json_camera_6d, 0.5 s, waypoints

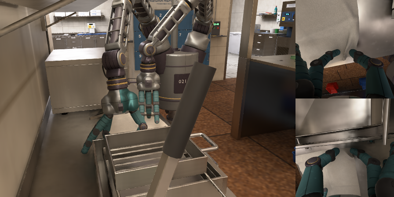R -89 190 986, 13 98 12, -98 15 -12, 40, tips 0 -35 232, 37 163 207, 0 33 235, -37 164 206. L 6 75 1335, 2 95 32, -2 -32 95, 34, tips 0 32 231, 37 -164 207, 0 -30 235, -37 -164 207. Camera 525, -1 -95 -32
{"right": {"position": [-0.089, 0.190, 0.986], "rotation": [0.137, 0.104, -0.985, -0.982, 0.146, -0.122], "gripper": 0.040, "thumb": [0.000, -0.035, 0.232], "index": [0.037, 0.163, 0.207], "middle": [0.000, 0.033, 0.235], "ring": [-0.037, 0.164, 0.206]}, "left": {"position": [0.006, 0.075, 1.335], "rotation": [-1.000, 0.024, -0.015, -0.022, -0.319, 0.948], "gripper": 0.034, "thumb": [0.000, 0.032, 0.231], "index": [0.037, -0.164, 0.207], "middle": [0.000, -0.030, 0.235], "ring": [-0.037, -0.164, 0.207]}}

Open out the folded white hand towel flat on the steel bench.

{"right": {"position": [-0.089, 0.193, 0.988], "rotation": [0.137, 0.105, -0.985, -0.981, 0.150, -0.121], "gripper": 0.045, "thumb": [0.000, -0.036, 0.232], "index": [0.037, 0.164, 0.207], "middle": [0.000, 0.038, 0.237], "ring": [-0.037, 0.164, 0.206]}, "left": {"position": [0.007, 0.079, 1.332], "rotation": [-1.000, 0.025, -0.015, -0.022, -0.310, 0.950], "gripper": 0.000, "thumb": [0.000, 0.015, 0.225], "index": [0.037, -0.154, 0.215], "middle": [0.000, -0.002, 0.224], "ring": [-0.037, -0.154, 0.215]}}
